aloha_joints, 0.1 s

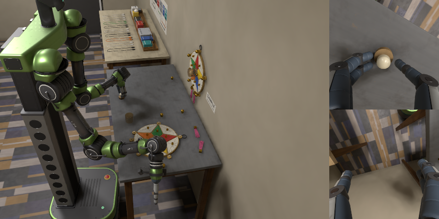R joints 20 18 101 -38 -101 -123, 520 -450 973, 0 0 -100, 0 100 0, 126, tips 0 -75 146, 12 74 147, -12 74 147. L joints 41 -12 113 -39 -92 -105, 273 481 840, 0 0 -100, -52 86 0, 43, tips 0 30 145, 12 -30 146, -12 -30 146. Torso joints 668. Base. Camera 487 -1216 2110, 6 76 -64, 100 -4 4
[0.720, -0.206, 1.970, -0.685, -1.606, -1.830, 0.34, 0.000, 0.030, 0.145, 0.012, -0.030, 0.146, -0.012, -0.030, 0.146, 0.346, 0.307, 1.769, -0.664, -1.757, -2.149, 1.00, 0.000, -0.075, 0.146, 0.012, 0.074, 0.147, -0.012, 0.074, 0.147, 0.668, 0.000, 0.000, 0.000]

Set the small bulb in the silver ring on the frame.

[0.721, -0.206, 1.964, -0.684, -1.600, -1.825, 0.34, 0.000, 0.030, 0.145, 0.012, -0.028, 0.147, -0.012, -0.029, 0.146, 0.346, 0.307, 1.769, -0.664, -1.757, -2.149, 1.00, 0.000, -0.075, 0.146, 0.012, 0.074, 0.147, -0.012, 0.074, 0.147, 0.668, 0.000, 0.000, 0.000]
